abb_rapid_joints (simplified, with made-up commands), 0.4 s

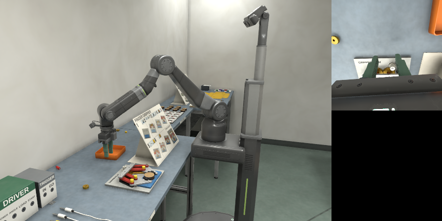R joints -45 58 62 1 60 41, 546 397 112, -1 0 -100, 7 -100 0, 39. Torso joints 534. Base. Camera -125 1458 644, 31 -92 -24, -95 -32 0
MoveAbsJ [-45.0,58.3,62.2,0.7,60.1,40.6], v10, fine, tool0;
g_MoveTo 38.7;
Set_torso [534.2];
Set_base [0.0,0.0,0.0];

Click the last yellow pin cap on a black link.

MoveAbsJ [-34.8,61.0,56.6,0.4,62.9,26.2], v300, fine, tool0;
Set_base [-0.2,0.1,0.0];
